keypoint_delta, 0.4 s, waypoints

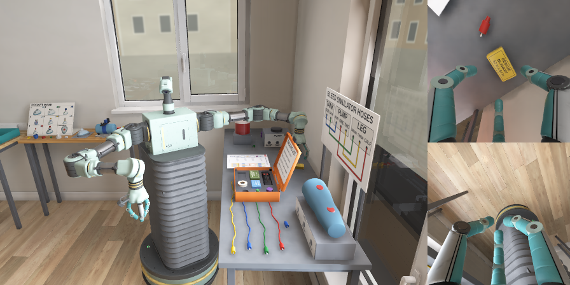R -349 745 1068, 0 100 0, -46 0 89, 21, tips 0 -18 147, 16 9 147, -16 10 147. L 507 734 1665, 0 100 0, 23 0 97, 86, tips 0 51 146, 44 -26 147, -44 -25 146. Base. Camera 828, -1 35 93, 100 3 0

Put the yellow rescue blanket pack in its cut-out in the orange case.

R500500500502500496498500504t500500500i500500500m500500500 L501573499501500506499501497t500500500i500500499m500500500 B500500500
